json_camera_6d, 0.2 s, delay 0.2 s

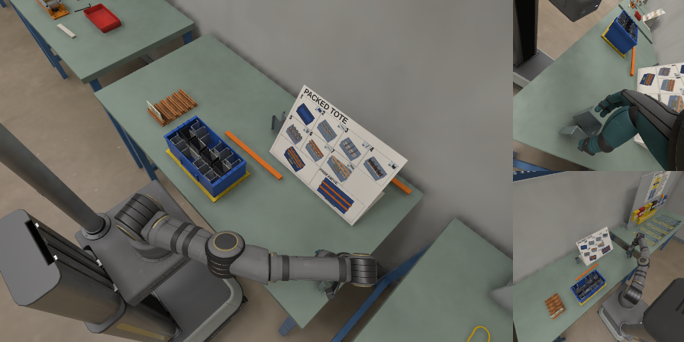R 199 294 915, 10 69 72, -45 -61 65, 52, tips 13 7 105, 18 72 106, 3 72 105. Base. Camera 1031, 0 -52 -85
{"arm": {"position": [0.199, 0.294, 0.915], "rotation": [-0.885, 0.394, -0.248, -0.454, -0.610, 0.649], "gripper": 0.052, "thumb": [0.013, 0.007, 0.105], "index": [0.018, 0.072, 0.106], "middle": [0.003, 0.072, 0.105]}, "base": [0.000, 0.000, 0.000]}

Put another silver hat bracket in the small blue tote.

{"arm": {"position": [0.199, 0.301, 0.927], "rotation": [-0.890, 0.384, -0.246, -0.444, -0.609, 0.657], "gripper": 0.052, "thumb": [0.013, 0.007, 0.105], "index": [0.018, 0.071, 0.106], "middle": [0.003, 0.072, 0.105]}, "base": [0.000, 0.000, 0.000]}
